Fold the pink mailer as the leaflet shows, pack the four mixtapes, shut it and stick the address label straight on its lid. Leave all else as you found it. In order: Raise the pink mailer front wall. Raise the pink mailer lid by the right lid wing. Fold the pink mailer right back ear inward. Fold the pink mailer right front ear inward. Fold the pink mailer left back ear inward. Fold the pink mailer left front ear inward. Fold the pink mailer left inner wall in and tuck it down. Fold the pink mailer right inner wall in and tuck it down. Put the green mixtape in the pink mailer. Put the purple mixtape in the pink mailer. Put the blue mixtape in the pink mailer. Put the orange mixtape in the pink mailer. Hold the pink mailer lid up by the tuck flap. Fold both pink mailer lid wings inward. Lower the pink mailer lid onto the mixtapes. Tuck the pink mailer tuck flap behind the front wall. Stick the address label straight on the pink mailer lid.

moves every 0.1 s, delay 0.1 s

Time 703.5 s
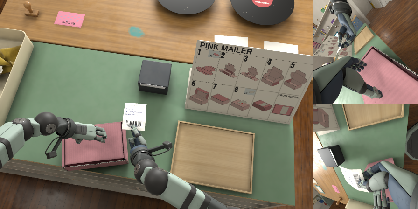C567 R486731324466507594502600493000t512532604i520542605m506541605r492536548e552699248 L447748315500600501400500496075t513504605i517417605m503417605r490417602e393661266

L504499465499508500500
L505500464499508500500
L505501464500508500500
L504503467500507500500
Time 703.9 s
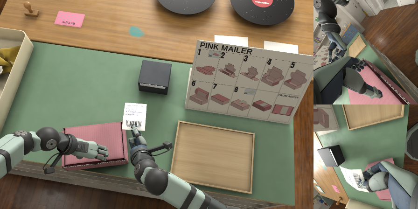C567 R486731324466507594502600493000t512532604i520542605m506541605r492536548e552699248 L450748300500600500400500508075t513504605i517417605m503417605r490417602e396656260

Rt500507498i499496499 L503505474500506500500
L501510484500504500500
L500514493
L499515497
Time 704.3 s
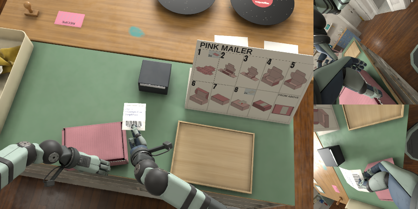C567 R486731324466507594502600493000t512532605i520541605m506541605r492536548e552699248 L451752292500600501401500514075t513504605i517417605m503417605r490417602e398656259

L499513499
L498511500
L498510501
L498507504
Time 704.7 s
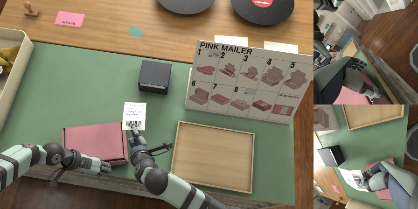C567 R486731324466507594502600493000t512532605i520541605m506541605r492536548e552699248 L450757293500600500401500514075t513504605i517417605m503417605r490417602e399659262

L498504506
L498502508
Rt501508498 L498500511
L498500512
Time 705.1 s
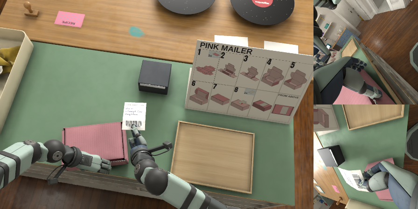C567 R486731324466507594502600493000t512532605i520541605m506541605r492536548e552699248 L450759296500600500401500514075t513504605i517417605m503417605r490417602e399661264

L497500514
L497500515
L497500514
L497500515
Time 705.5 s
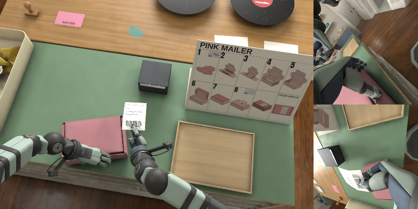C567 R486731324466507594502600493000t512532605i520541605m506541605r492536548e552699248 L449759303500600500401500514075t513504605i517417605m503417605r490416602e398664267

L497501515r499500500
L496500517t499501499
L496500517
L497499515
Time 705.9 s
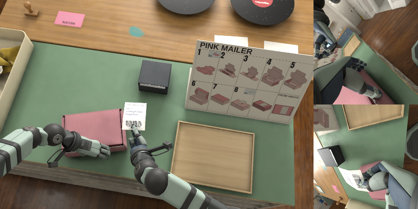C567 R486731324466507594502600493000t512532605i520541605m506541605r492536548e552699248 L448759310500600500401500514075t513504604i517417605m503417605r489416602e396668271

L497498511t499500500
hold
L499499501
hold
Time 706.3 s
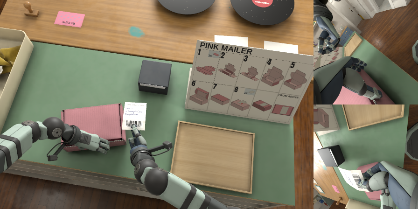C567 R486731324466507594502600493000t512532605i520541605m506541605r492536548e552699248 L448759313500600500401500513075t512504604i517417605m503417605r489416602e395669272

hold
L499497496t500497500i500502500m500502500r500502500
L499494494t500494500i500506500m500506500r500505500
L500488493500499499500t500491500i500509500m500509500r500508500
L501482494500496499500t500489500i500510500m500511500r500510500
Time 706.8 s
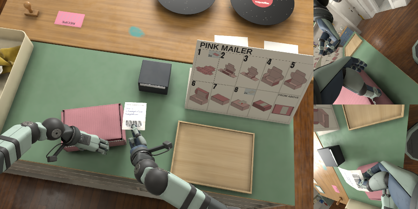C567 R486731324466507594502600493000t512532605i520541605m506541605r492536548e552699248 L448756312500600500401500513064t513499604i517423605m503422605r489421602e395667271

L501476497500493500500t500489500i500510500m500511500r500511500
R499500499 L499474501500491500500t500493500i500504500m500502500r500507500
R496500500499499500500 L491478510500490500500t501479497i500512499m500506499r500506500
R493500500499498500500 L482484520500489500500t500499500i500502500m500502500r500501500
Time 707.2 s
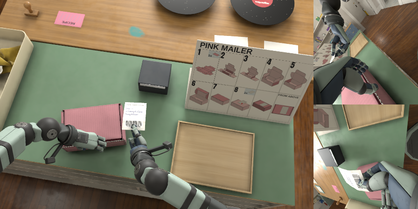C567 R486731324466507594502600493000t512532605i520541605m506541605r492536548e552699249 L447747313500600501400500501042t513486604i517433605m503430605r489432602e393661266

R488501500499498500500 L474489528500488500500t500498500i500502500m500502500r500503500
R485501500498498500500t502508497 L471491533500488500500t500507501m500502501
R482501500497498499500 L476494533500489500500
R479502501497497499500 L481495533500490500500
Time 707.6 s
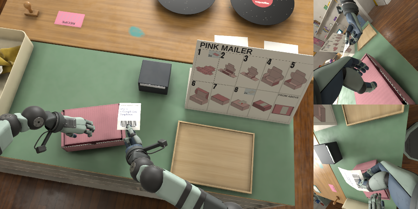C567 R480732325463510592502599490000t512532605i520541605m506541605r492536548e549698253 L437743327500600500401500483039t513486604i517435605m503434605r489434602e387663268

R472505501496496500500 L486497532500492500500t500501500
R467508502495495500500 L489498531500493500500
R464509502495495499500 L492499525500493500500
R465509502495495499500e475500525 L494500518501493500500
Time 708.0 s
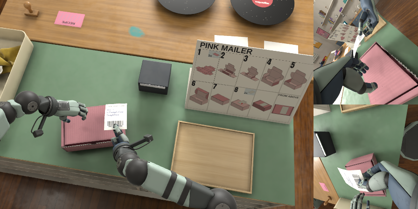C567 R467735326457517589504599483000t513532604i520541605m506541605r492536548e541695262 L432742340500600500404500472039t513487604i517435605m503435605r489434602e384670274

R469509501496496500500 L496499510501495500500
R475509501497497500500 L499499503
R479509501498498500500 L500499499500499500500
R483508500498498500500
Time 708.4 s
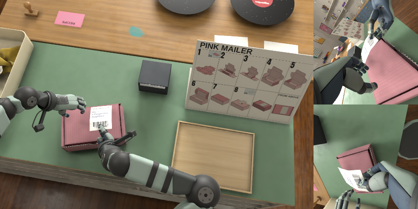C567 R455739327453521586505598479000t513532604i520541605m506541605r492536548e532696269 L431742343500600500405500468039t513487604i517435605m503435605r489434602e384670274

R487507500499498500500
R491504500
R496502499 L500500499
R499500499500500500500
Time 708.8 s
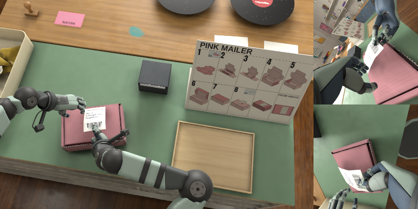C567 R451742327451522585506597478000t513532604i520541605m506541605r492536548e529696272 L431742343500600500405500468039t513487604i517435605m503435605r489434602e384670274

hold
hold
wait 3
R501499499
hold
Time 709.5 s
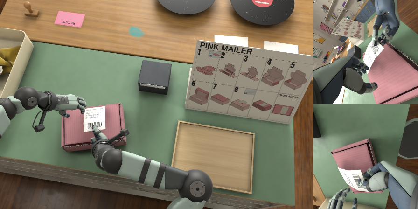C567 R452742327451522584505597478000t513532604i520541605m506541605r492536548e529696271 L431742343500600500405500468039t513487604i517435605m503435605r489434602e384671275

hold
hold
R499503501 L501499499
R498506502501501500500 L503499499500501500500
R498509501 L509499500500502500500
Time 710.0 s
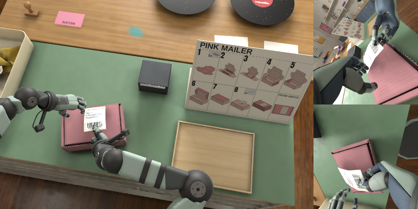C567 R452743328452522585506597478000t513532604i520541605m506541605r492536548e529697272 L432742343500600500405500468039t513487604i517435605m503435605r489434602e385671275

R499509499501500500500 L513500501500503500500
R499507498499500499500 L516501501
R500505498496500499500 L516502501501502500500
R499503498494500499500 L515502501
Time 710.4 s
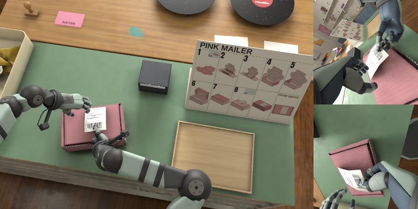C567 R451746328452523585506597477000t513532604i520541605m506541605r492536548e528698273 L438743344500600500404500471039t513487604i517435605m503435605r489434602e388674276

R499503497493500499500 L513503502500501500500
R499502497493500499500 L514504502500501499500
R499502497493500499500 L514505502500501499500
R500502498495500499500 L512504501500501500500
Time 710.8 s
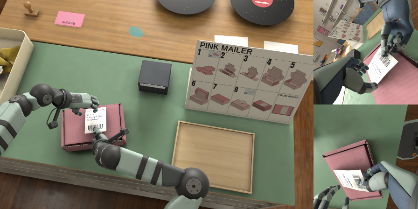C567 R451748327452532582507594467000t513532604i520541605m506541605r492536548e527697273 L444744345501600500404501473039t513487604i517435605m503435605r489434602e391678278

R500501498496500500500 L510503500
hold
hold
hold
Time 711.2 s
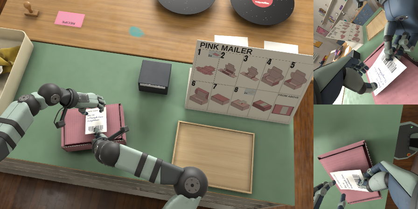C567 R451749327453536580507593463000t513532604i520541605m506541605r492536548e526697274 L447746346500600500404500473039t513487604i517435605m503435605r489434602e393680279

hold
R500500499
L500501499
L502505499
L502508498
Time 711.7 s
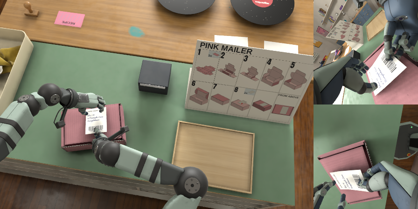C567 R452749327453536580507593463000t513532604i520541605m506541605r492536548e526697274 L447746346500600500404500473039t513487604i517435605m503435605r489434602e393681279

L501510498
L500510499
L500509499
R499500500 L499507499
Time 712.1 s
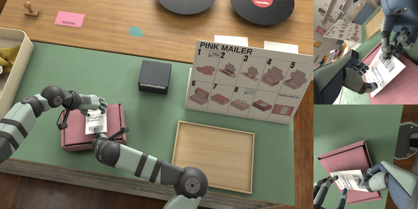C567 R452749327453536580507593463000t513532604i520541605m506541605r492536548e526697274 L448751346500600500404500474039t513487604i517435605m503435605r489434602e394683280

R499500501 L499506498
L500505498
R499499500 L500505499
L499506499m500499500
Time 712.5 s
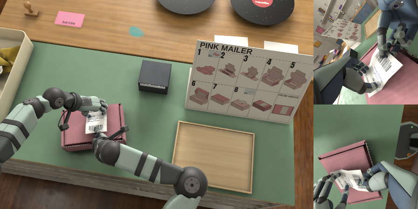C567 R451749327453536580507593463000t513532604i520541605m506541605r492536548e526697274 L448753346500600500404501474039t513487604i517435605m503436605r489434602e394684280

L498506499
R500500500 L498507499
Lm500498501
Li501500500
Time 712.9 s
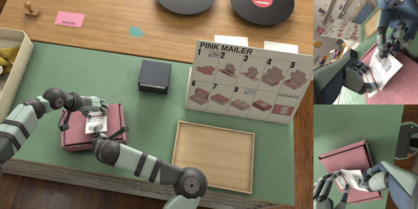C567 R451749327452536580507593463000t513532604i520541605m506541605r492536548e526697274 L448753346501600501404501474039t513487604i517434605m503436605r489434602e394684281

hold
Lm500497501
hold
Lt499500501
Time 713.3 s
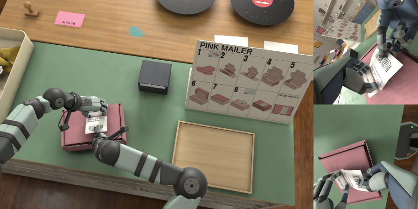C567 R451749327453536580507593463000t513532604i520541605m506541605r492536548e526697274 L448753346501600501404501474039t513487604i518434605m504435605r489434602e394684281

R500500501t500508498m499497499 Lm500497502
hold
Lt498500500i499500500
Lt498501500m499496501
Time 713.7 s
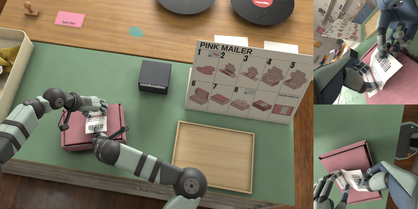C567 R451749328453536580507593463000t512532605i520541605m505542606r492536548e526697274 L448753346500600501404501473039t513486605i518434605m504435605r489434602e394684281

hold
Rt501498500i500501500m500499500
Rt501496500i500499500m500499500
Rt501496501i500501500
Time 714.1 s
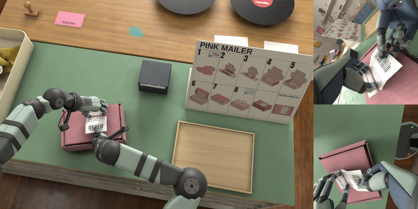C567 R452749328453536580507593463000t512530605i519540605m505541606r492536548e526697274 L448753346500600501404501474039t513486605i517434605m503435605r489434602e394684281

R499500500t501494501i500501500m500500499
Rt500494501m500501500
Rt499496500 Lm500495501
Rt499497500 Lm500495501
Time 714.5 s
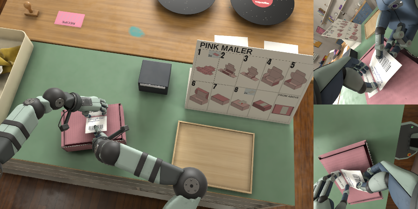C567 R451749328453536580507593463005t513524606i519541605m505542606r492536548e526697274 L448753346500600501404500474039t513486605i517434605m503435605r489434602e394684281

Rt499496500 Lt498501499m500495502
Rt499496500 Lm500495502
Rt499496500
Rt499496500 Lt498501500
